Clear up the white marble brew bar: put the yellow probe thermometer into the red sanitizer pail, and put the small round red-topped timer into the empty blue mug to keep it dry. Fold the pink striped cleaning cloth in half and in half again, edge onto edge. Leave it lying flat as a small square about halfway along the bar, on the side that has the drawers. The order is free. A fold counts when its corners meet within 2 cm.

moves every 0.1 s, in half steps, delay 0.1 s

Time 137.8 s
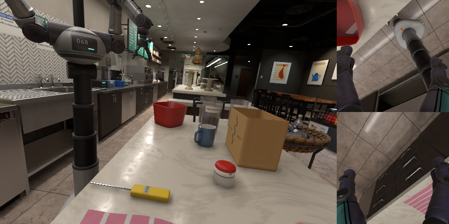C513 R359486353500600500579500561083t500450596i508549597m492549597e344417400 L464479459500600500421500439083t500550596i508451597m492451597e424403479

hold
R500502500 L500502500
R500506500e500508500 L500508500e500508500
R500514500e500516500 L500516500e500516500
R500522500e500524500 L500522500e499524502
R500530500e500532500 L500530500e499532502
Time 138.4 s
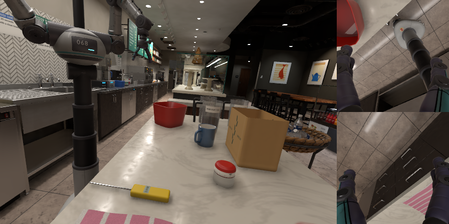C513 R359488353500600500579500561083t500450596i508549597m492549597e344420400 L464482459500600500421500439083t500550596i508451597m492451597e424406478

R499538502e500540500 L499538502e497540500
R499544502e500544500 L499544502e500544500
R500550500e501546498 L500550500e504544498
R500554500e501546496 L500554500e506544495
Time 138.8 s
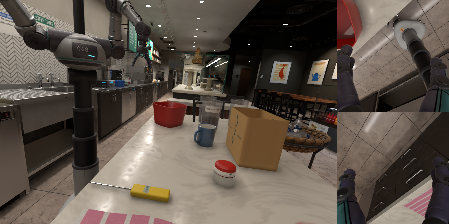C513 R358497353500600500579500561083t500450596i508549597m492549597e344429400 L464491459500600500421500439083t500550596i508451597m492451597e425415478

R502548501e500544497 L500548500e504542498
R500542500e500542500 L500540500e500542500
R499540502e500542500 L499538502e499542502
R499540502e500542500 L499542502e500542500
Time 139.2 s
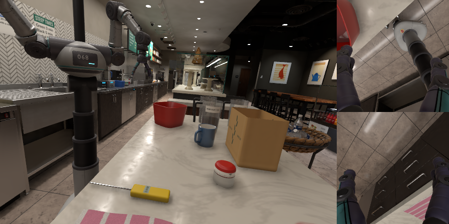C513 R359507353500600500579500561083t500450596i508549597m492549597e344438400 L464501459500600500421500439083t500550596i508451597m492451597e425424478

R500538500e500540500 L500540500e500542500
R500540500e500542500 L500540500e500542500
R500540500e500542500 L500540500e500542500
R500544500e500542500 L500542500e500542500
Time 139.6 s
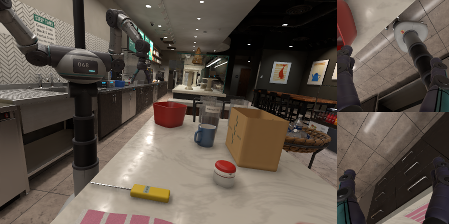C513 R359516353500600500579500561083t500450596i508549597m492549597e344447400 L464510459500600500421500439083t500550596i508451597m492451597e425433478

R500542500e500542500 L500542500e500542500
R500540500e500542500 L500540500e499542502
R500540500e500542500 L499542502e500542500
R499542502e500542500 L500542503e500542500
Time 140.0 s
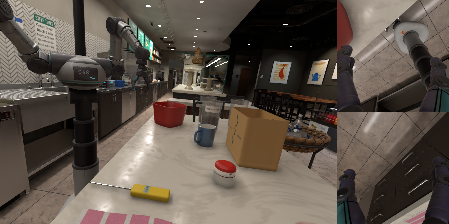C513 R359525353500600500579500561083t500450596i508549597m492549597e344456400 L464519459500600500421500439083t500550596i508451597m492451597e425442478

R499540502e500542500 L502540501e500542500
R500542500e500542500 L500542500e500542500
R500542500e500542500 L500542500e500542500
R500542500e500542500 L500542500e500542500
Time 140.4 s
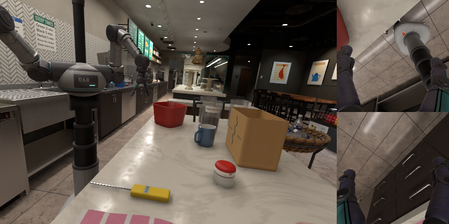C513 R359533353500600500579500561083t500450596i508549597m492549597e344463400 L464527459500600500421500439083t500550596i508451597m492451597e425449478

R500540500e500542500 L500540500e497542500
R500540500e500542500 L500540500e497542500
R500542500e500542500 L500542500e500542500
R500542500e500542500 L499542502e500542500
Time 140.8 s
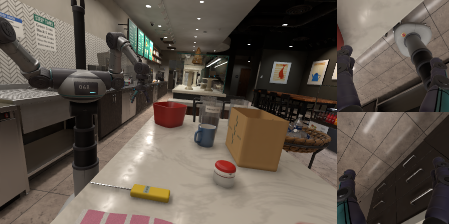C513 R359542353500600500579500561083t500450596i508549597m492549597e344472400 L464536459500600500421500439083t500550596i508451597m492451597e425458478

R500540503e500540500 L499540502e499542502
R499540502e500542500 L500540500e500542500
R500542500e500542500 L500542500e500542500
R500540500e500542500 L500542500e500542500
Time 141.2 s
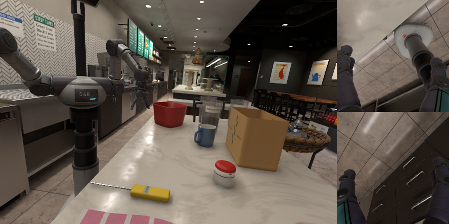C513 R359551353500600500579500561083t500450596i508549597m492549597e344481400 L464544459500600500421500439083t500550596i508451597m492451597e425467478

R500542500e500542500 L500542500e500542500
R500542500e500542500 L500540500e500542500
R500540500e500542500 L500540500e499542502
R500534500e500540503 L500534500e496542502
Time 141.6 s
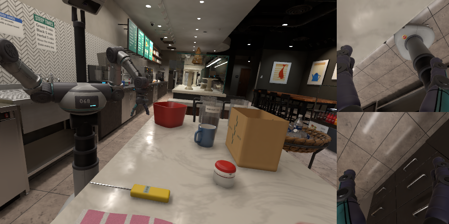C513 R359561353500600500579500561083t500450596i508549597m492549597e344492400 L464555459500600500421500439083t500550596i508451597m492451597e425478478

R500526500e499536504 L499528502e492538504
R499520502e498524503 L499520502e496526502
R499512502e499512502 L500512500e500514500
hold
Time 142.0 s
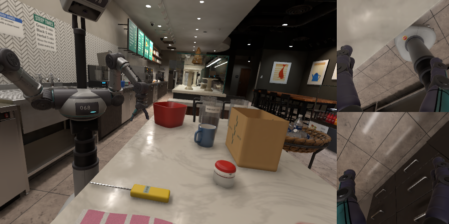C513 R358567353500600500579500561083t500450596i508549597m492549597e344498400 L464560459500600500421500439083t500550596i508451597m492451597e424484479

hold
hold
hold
R514498501499508494500t500501500i500499500m500499500
R529496501501516488500t500507503i500495502m500495502
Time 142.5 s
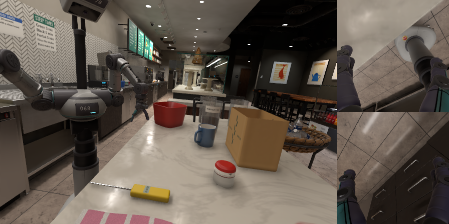C513 R358567353500600500579500561083t500450596i508549597m492549597e344498400 L464560459500600500421500439083t500550596i508451597m492451597e424484478

R540496502500524483500t500501500i500499500m500499500
R548494503500530480500t500504501i500497501m500497501
R552492503500532480500t500515503i500488503m500488503
R552492503501530478500t500500499i500499499m500499499
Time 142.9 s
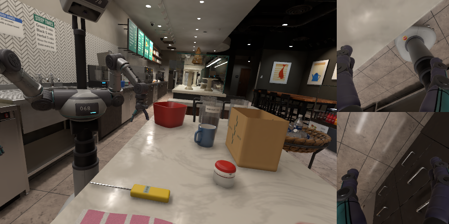C513 R367566354511599499588491547082t500453597i508546598m492546598e345498401 L464560459500600500421500439083t500550596i508451597m492451597e424484478

R552494503499530477500t500500498i500499498m500499498
R552494503499532477500t500496497i500502498m500502498
R552494503499532477500t500500499i500499499m500499499
R552492503499532477500t500507501i500495501m500495501
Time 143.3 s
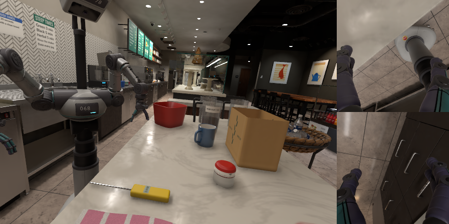C513 R378564355526596495593476526074t500457597i508542597m492542597e346497401 L464560459500600500421500439083t500550596i508451597m492451597e424484478

R552492503501532478500t500501500i500500499m500500499
R552492503501530478500t500503499i500498499m500498499
R552494503498530479500t500502499i500499499m500499499
R552494503498532479500t500509500i500492501m500492501
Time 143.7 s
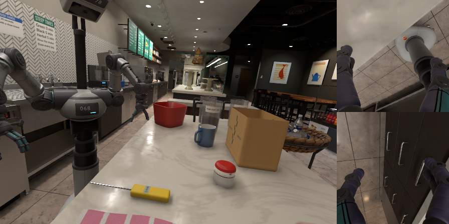C513 R391563355541590487591459502068t500461597i508540597m492540597e349496403 L464560459500600500421500439083t500550596i508451597m492451597e424484478

R554494505501532478500t500499500i500499500m500499500
R554494505501532478500t500500499i500496500m500496500
R552494503499530477500t500500499i500497499m500497499
R552492503499530477500i500496500m500496500
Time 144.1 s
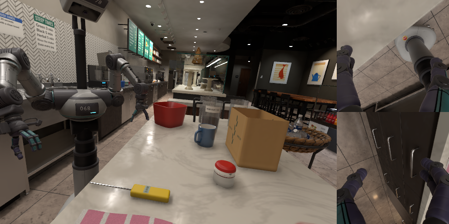C513 R401561356549584477583447483062t500463596i508536597m492536597e353495404 L464560459500600500421500439083t500550596i508451597m492451597e424484478

R552492503499532477500t500504500i500497500m500497500
R554494505499532477500t500504500i500496500m500496500
R554494505500530480500
R554494505500530480500t500503500i500496500m500496500
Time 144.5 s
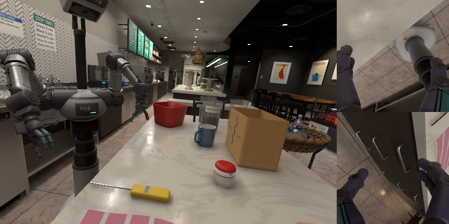C513 R414560357556574464565433464053t500467596i508531597m492531597e359496405 L464560459500600500421500439083t500550596i508451597m492451597e424484478

R554492505499532477500t500503500
R554492505499532477500t500503500i500496500m500496500
R554494505499530477500t500503500
R554494505499530477500t500503500i500496500m500496500
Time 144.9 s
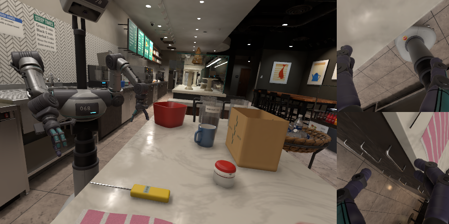C513 R426558358557565450543425451046t500470596i508528597m492528597e367497408 L464560459500600500421500439083t500550596i508451597m492451597e424484478

R552492503501532478500t500504500
R554492505500532480500t500505500i500496500m500496500
R556494501498532479500t500517497i500487498m500487498e559524531
R557496500499530477500t500502500i500498500m500498500e553530522
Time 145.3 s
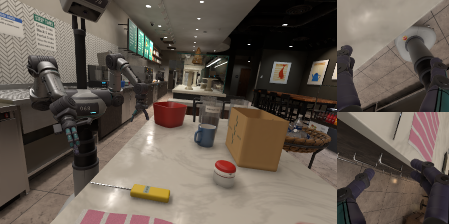C513 R437557358554557437519420443038t500475596i508524597m492524597e380501414 L464560459500600500421500439083t500550596i508451597m492451597e424484478

R552500496499530477500t500501500i500498500m500499500e543536509
R547504490500530480500i500502501m500502501e531542491
R537512483499520487500e519546477
R529518474e514548473
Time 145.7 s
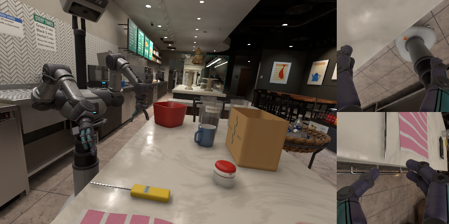C513 R448557357547549427494419442030t500479596i508520597m492520597e387510413 L464560459500600500421500439083t500550596i508451597m492451597e424484478

R523524465
R521528458500500500500
R517528460
R511522468
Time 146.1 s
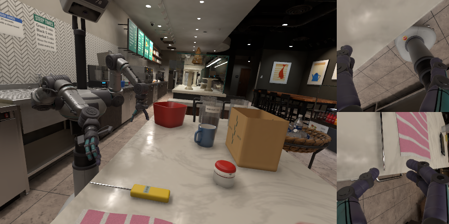C513 R452562350546549426492419442030t500479596i508520597m492520597e389519408 L464560459500600500421500439083t500550596i508451597m492451597e424484478

R505512484
R502504494
hold
hold
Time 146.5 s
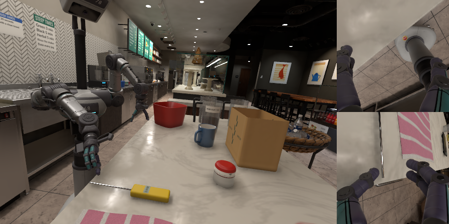C513 R454565346546549426492419442030t500479596i508520597m492520597e389526406 L464560459500600500421500439083t500550596i508451597m492451597e424484478

R502506497t500501501i500499500m500499500
R505512494t500504499i500496499m500496499
R508518489t500514496i500489497m500489497
R509520487500498500500t500502500i500497500m500497500
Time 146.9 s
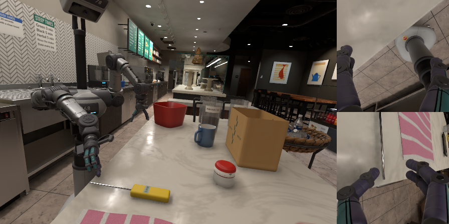C513 R454566345546549426492419442029t500480596i508519597m492519597e390528405 L464560459500600500421500439083t500550596i508451597m492451597e424484478

R507518488t500501501
R501512488t500504500i500496500m500496500
R499508492t500499501i500500501m500500501
R498504493t500502500i500497500m500497500
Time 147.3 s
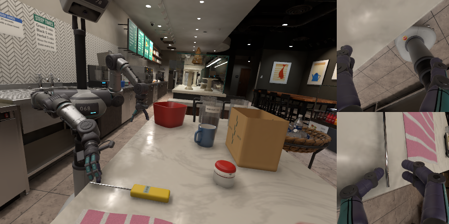C513 R456570342547549426493419442016t500487595i508514596m492514596e391538404 L464560459500600500421500439083t500550596i508451597m492451597e424484478

Rt500505499i500496499m500496499
R501504498t500514494i500489496m500489496
R502506501t500523487i500481491m500481491
R500506503t500522485i500481490m500481490
